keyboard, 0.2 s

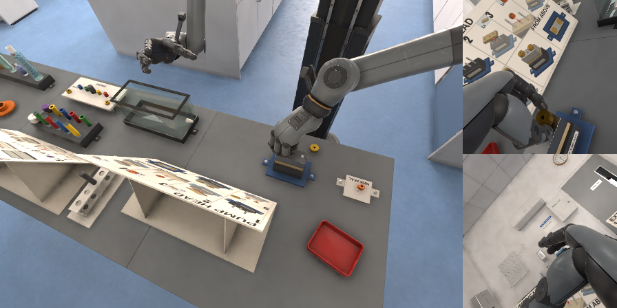R -182 343 514, 59 -16 -79, -77 -42 -48, 96, tips 17 -13 122, 29 106 123, 6 107 125, -18 107 121. L 99 529 344, 2 100 -1, 86 -1 51, 11, tips 17 -28 124, 25 -66 126, 6 -44 75, -13 -40 67. Base. Camera 1420, -7 85 53, 100 8 0

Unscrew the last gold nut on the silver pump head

L> q9 x11 thumb 2 -14 -5 index -1 14 -6 middle 0 0 -3 ring 0 0 -3
